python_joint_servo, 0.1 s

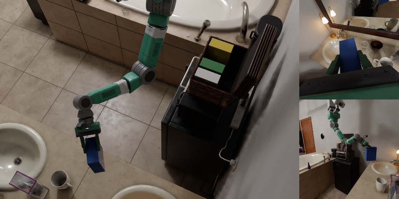R joints -35 33 36 81 30 -82 118, 611 267 402, 37 74 -57, 90 -45 0, 53. Torso joints 529. Base. Camera 632 831 1845, -24 -38 -89, -80 59 -3
arm.servo_j([-0.610, 0.568, 0.628, 1.419, 0.525, -1.424, 2.063])
arm.gripper.move(0.053)
torso.move(0.529)
base.move(0.000, 0.000, 0.000)

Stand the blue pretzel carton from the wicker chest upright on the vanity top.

arm.servo_j([-0.657, 0.495, 0.659, 1.374, 0.502, -1.226, 2.106])
arm.gripper.move(0.043)
